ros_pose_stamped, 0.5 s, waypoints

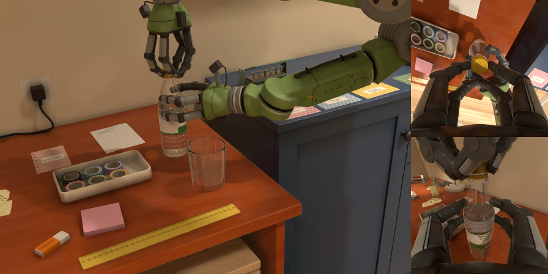R 638 -23 135, 99 -2 -11, -2 -100 0, 38, tips 18 -28 146, 18 26 145, -18 33 145, -18 -35 146. L 622 -13 214, 0 0 -100, -45 -90 0, 24, tips 19 19 145, 18 -20 145, -18 -5 145, -18 4 145. Camera 200 905 546, 32 -84 -44, -94 -33 -6
right_pose: {position: {x: 0.6383, y: -0.0226, z: 0.1354}, orientation: {x: 0.744, y: -0.006, z: 0.668, w: 0.005}}
right_gripper: {position: 0.0382}
right_thumb: {thumb_x: 0.0184, thumb_y: -0.0284, thumb_z: 0.1457}
right_index: {index_x: 0.0184, index_y: 0.0258, index_z: 0.1454}
right_middle: {middle_x: -0.0184, middle_y: 0.0325, middle_z: 0.1453}
right_ring: {ring_x: -0.0184, ring_y: -0.0352, ring_z: 0.1455}
left_pose: {position: {x: 0.6220, y: -0.0132, z: 0.2144}, orientation: {x: 0.973, y: -0.229, z: 0.001, w: 0.001}}
left_gripper: {position: 0.0238}
left_thumb: {thumb_x: 0.0192, thumb_y: 0.0195, thumb_z: 0.1452}
left_index: {index_x: 0.0184, index_y: -0.0203, index_z: 0.1453}
left_middle: {middle_x: -0.0184, middle_y: -0.0047, middle_z: 0.1448}
left_ring: {ring_x: -0.0184, ring_y: 0.0045, ring_z: 0.1449}

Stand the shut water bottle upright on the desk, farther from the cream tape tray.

right_pose: {position: {x: 0.6362, y: -0.0225, z: 0.1319}, orientation: {x: 0.744, y: 0.000, z: 0.668, w: 0.001}}
right_gripper: {position: 0.0234}
right_thumb: {thumb_x: 0.0182, thumb_y: 0.0010, thumb_z: 0.1339}
right_index: {index_x: 0.0204, index_y: -0.0142, index_z: 0.1264}
right_middle: {middle_x: -0.0164, middle_y: -0.0103, middle_z: 0.1264}
right_ring: {ring_x: -0.0164, ring_y: 0.0099, ring_z: 0.1274}
left_pose: {position: {x: 0.6227, y: -0.0116, z: 0.2136}, orientation: {x: 0.962, y: -0.273, z: 0.000, w: 0.002}}
left_gripper: {position: 0.0087}
left_thumb: {thumb_x: 0.0185, thumb_y: -0.0090, thumb_z: 0.1309}
left_index: {index_x: 0.0214, index_y: 0.0226, index_z: 0.1204}
left_middle: {middle_x: -0.0184, middle_y: 0.0333, middle_z: 0.1158}
left_ring: {ring_x: -0.0184, ring_y: -0.0338, ring_z: 0.1146}
